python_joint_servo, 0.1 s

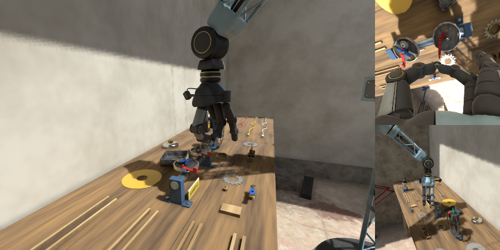R joints -17 51 -43 104 48 46 96, 698 -165 135, 0 0 -100, -85 -53 0, 4, tips 0 -16 158, 30 95 177, 0 12 160, -30 94 176. Torso joints 581. Camera 897 352 303, -23 -95 -21, -97 24 -3
arm.servo_j([-0.293, 0.882, -0.754, 1.816, 0.833, 0.797, 1.682])
arm.gripper.move(0.004)
arm.move_thumb(0.000, -0.016, 0.158)
arm.move_index(0.030, 0.095, 0.177)
arm.move_middle(0.000, 0.012, 0.160)
arm.move_ring(-0.030, 0.094, 0.176)
torso.move(0.581)

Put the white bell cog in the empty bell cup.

arm.servo_j([-0.242, 0.918, -0.779, 1.749, 0.837, 0.846, 1.697])
arm.gripper.move(0.000)
arm.move_thumb(0.000, -0.011, 0.155)
arm.move_index(0.030, 0.095, 0.176)
arm.move_middle(0.000, 0.005, 0.156)
arm.move_ring(-0.030, 0.094, 0.177)
